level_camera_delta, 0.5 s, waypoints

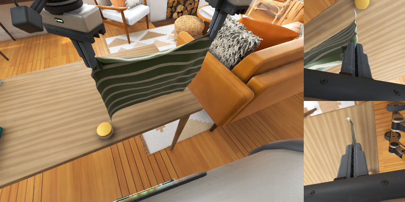R 193 219 421, -7 100 -4, 39 -1 -92, 2. L -154 213 274, 0 100 0, -93 0 37, 2. Base. Head -17 54. Camera 531, 0 81 58, 100 0 0

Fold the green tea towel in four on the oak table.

R500501501500500500498 L500501501500500500498 B440500500
